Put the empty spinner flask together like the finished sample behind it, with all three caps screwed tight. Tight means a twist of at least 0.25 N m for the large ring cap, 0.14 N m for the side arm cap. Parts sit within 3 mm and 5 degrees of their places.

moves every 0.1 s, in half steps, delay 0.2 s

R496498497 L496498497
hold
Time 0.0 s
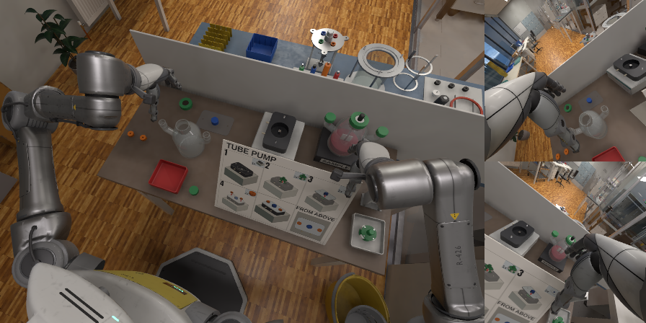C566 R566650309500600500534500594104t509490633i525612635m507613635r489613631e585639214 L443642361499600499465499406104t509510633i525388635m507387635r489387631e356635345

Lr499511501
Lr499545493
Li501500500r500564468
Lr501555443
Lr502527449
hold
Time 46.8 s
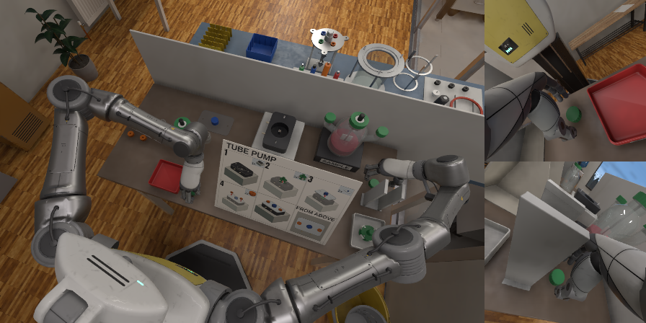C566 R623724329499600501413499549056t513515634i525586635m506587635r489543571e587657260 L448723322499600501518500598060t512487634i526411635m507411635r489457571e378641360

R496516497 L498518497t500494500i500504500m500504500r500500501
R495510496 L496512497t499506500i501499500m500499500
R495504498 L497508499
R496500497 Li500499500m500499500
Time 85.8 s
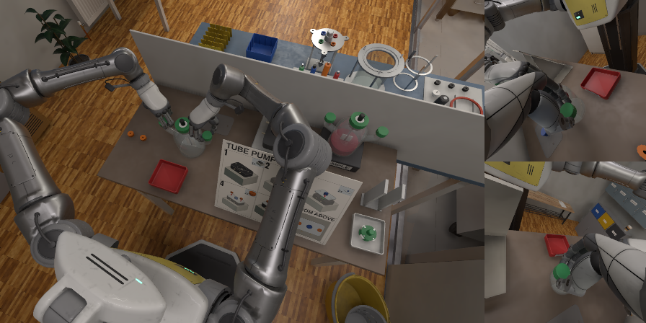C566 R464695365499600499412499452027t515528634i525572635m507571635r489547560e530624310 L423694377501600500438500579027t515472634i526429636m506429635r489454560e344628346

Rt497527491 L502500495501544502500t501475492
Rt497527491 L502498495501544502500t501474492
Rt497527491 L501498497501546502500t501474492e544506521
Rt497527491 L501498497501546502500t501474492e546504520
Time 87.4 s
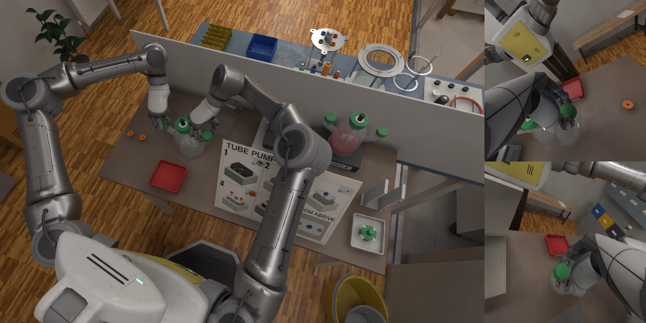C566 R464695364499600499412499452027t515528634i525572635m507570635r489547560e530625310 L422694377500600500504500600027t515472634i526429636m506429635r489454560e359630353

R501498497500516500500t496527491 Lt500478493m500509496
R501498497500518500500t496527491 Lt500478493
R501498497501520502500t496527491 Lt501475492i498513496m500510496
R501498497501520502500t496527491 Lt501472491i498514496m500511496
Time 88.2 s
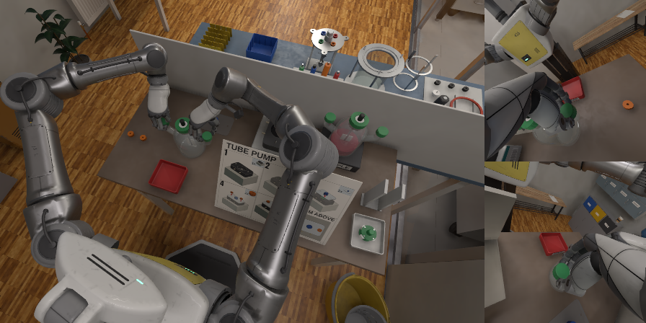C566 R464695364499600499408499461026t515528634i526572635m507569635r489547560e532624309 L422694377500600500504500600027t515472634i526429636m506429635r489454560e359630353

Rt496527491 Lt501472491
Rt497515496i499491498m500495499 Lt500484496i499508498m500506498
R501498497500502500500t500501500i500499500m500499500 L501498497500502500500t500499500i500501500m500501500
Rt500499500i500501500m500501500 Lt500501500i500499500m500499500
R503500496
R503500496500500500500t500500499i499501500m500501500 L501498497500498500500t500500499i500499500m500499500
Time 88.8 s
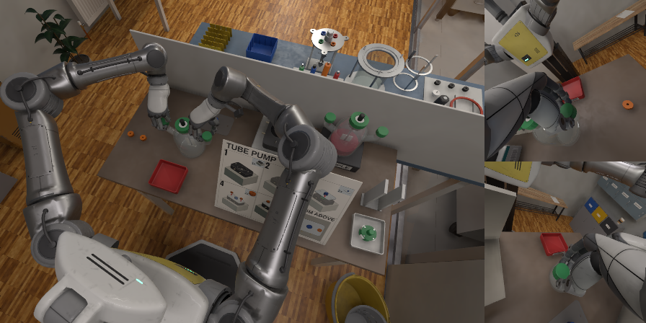C566 R464695364499600499408499462028t515527634i526573636m507570636r489547560e532624309 L422694377500600500505500600029t515474634i527429636m506429635r489454560e359630353

Rt500499500i500501500m500501500 Lt500501500i500499500m500499500
R503494496t499496500i500504500m500505500 L501492497t499504500i500495500m500495500
R503482496t499492500i500509499m500511499r500498505 L501478497t499507500i499490499m500491500r500502505
R504460495t498491500i500511500m500515499r500497507 L501454497t499509500i499489500m500489500r500503507
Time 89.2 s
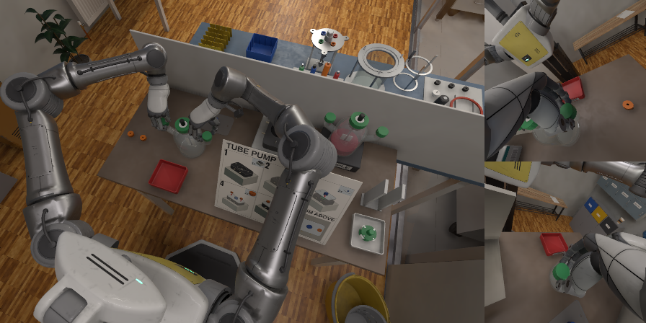C566 R464695364499600498408499462033t514525634i526576636m507572635r489547560e532624309 L422693377500600499504500600033t514476634i527426636m506426635r489454560e359630353

R504436495t499493500m500511500r500497508 L499430498i499491500m500491500r500502509
R509420491i500503500m500505500r500499506 L490416494e503466489
R517418481m500500501 L472414483t500501500r500500504e488462482
R529428466r500500503 L458426473e470470475
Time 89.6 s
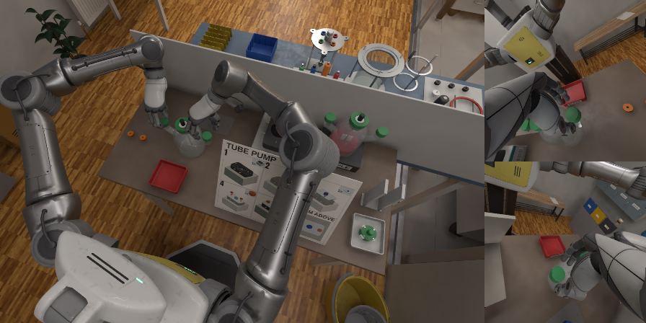C566 R464685364499600499408499462053t513517634i526586636m507586635r489544568e533617306 L422682377501600500504500600052t513484634i526415636m506415635r489457568e358624351

R538446449 L445452467e456482474
R543466442 L447476468r500500501
R544482443 L462492478
R538494453 L479498487
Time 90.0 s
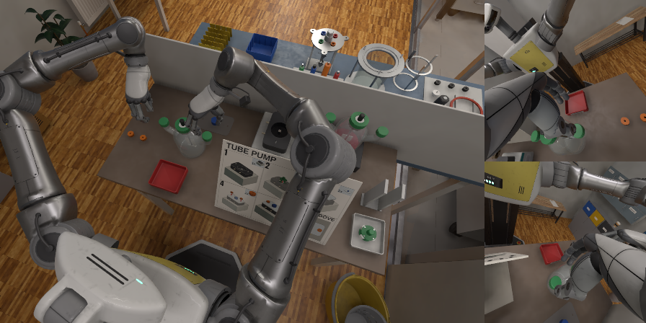C566 R471671356499600499408499462054t513516634i526585635m507586636r489544571e541609297 L411669372501600500504500600054t513484634i525414636m506414635r489457571e348619345

R526498469
R514500481
R505500488499498498500
hold
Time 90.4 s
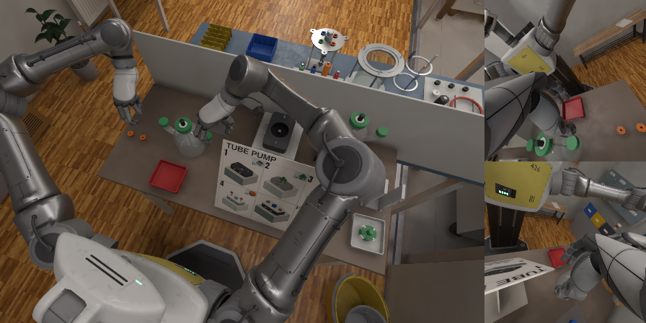C566 R477670347499600499408499462054t513516634i526585635m507586636r489544571e548607291 L407669370501600500504500600054t513484634i525414636m506414635r489457571e346619343

hold
hold
hold
hold
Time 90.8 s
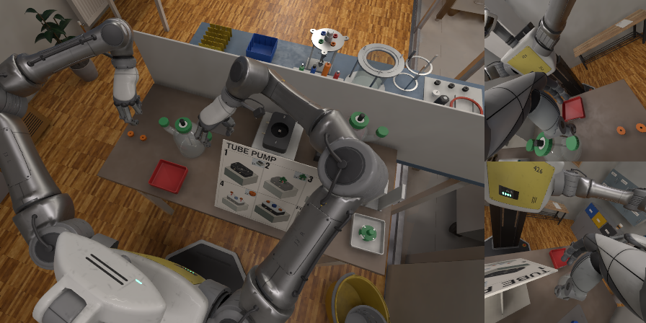C566 R477670347500600499408499461054t513516634i526585635m507586636r489544571e547607291 L407669370501600500504500600054t513484634i525414636m506414635r489457571e346619343

hold
hold
hold
hold
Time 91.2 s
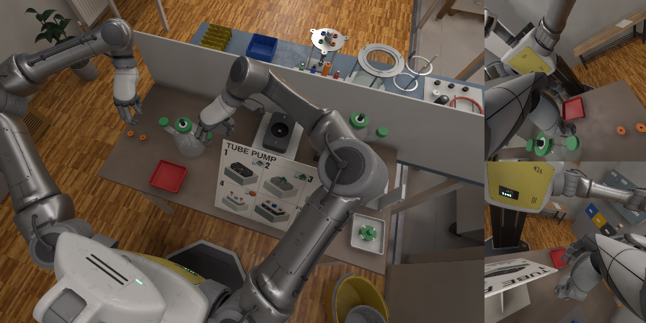C566 R477670347500600499408499461054t513516634i526585635m507586636r489544571e547607291 L407669370500600500504500600054t513484634i525414636m506414635r489457571e346619343

hold
hold
hold
hold
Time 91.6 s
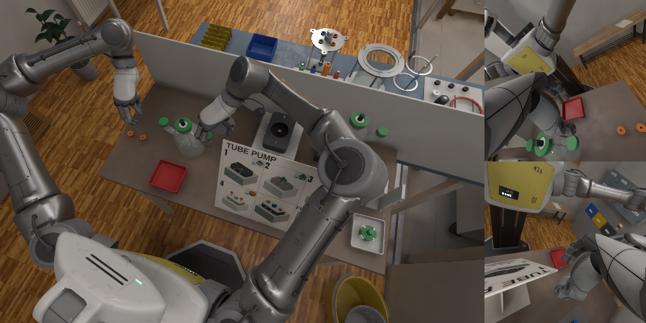C566 R477670347500600499408499461054t513516634i526585635m507586636r489544571e547607291 L407669370501600500504500600054t513484634i525414636m506414635r489457571e346619343

done
